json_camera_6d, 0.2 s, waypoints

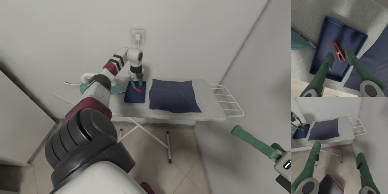R 298 117 294, 8 -19 98, 90 43 1, 100. L -56 -82 730, -2 63 77, 83 -42 37, 32. Camera 1386, 0 -71 -70
{"right": {"position": [0.298, 0.117, 0.294], "rotation": [0.422, -0.882, -0.211, 0.903, 0.430, 0.008], "gripper": 0.100}, "left": {"position": [-0.056, -0.082, 0.730], "rotation": [-0.562, -0.647, 0.516, 0.827, -0.425, 0.368], "gripper": 0.032}}

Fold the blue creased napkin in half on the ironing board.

{"right": {"position": [0.298, 0.117, 0.294], "rotation": [0.422, -0.882, -0.211, 0.903, 0.430, 0.008], "gripper": 0.100}, "left": {"position": [-0.047, -0.100, 0.722], "rotation": [-0.454, -0.744, 0.491, 0.890, -0.363, 0.275], "gripper": 0.029}}
